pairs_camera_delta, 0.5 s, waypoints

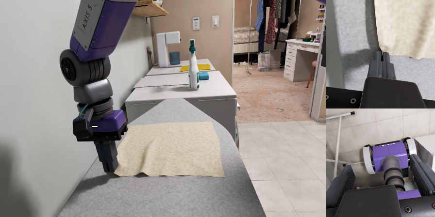R 447 -115 505, 10 93 35, 99 -5 -13, 94. L -118 126 477, 13 93 34, 98 -6 -21, 2. Camera 1185, -10 -93 -35

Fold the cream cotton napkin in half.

R: position x=+0 y=+0 z=+0 | L: position x=+22 y=-31 z=-14 rotation rx=+0.5 ry=-1.0 rz=+1.8 grip=+4
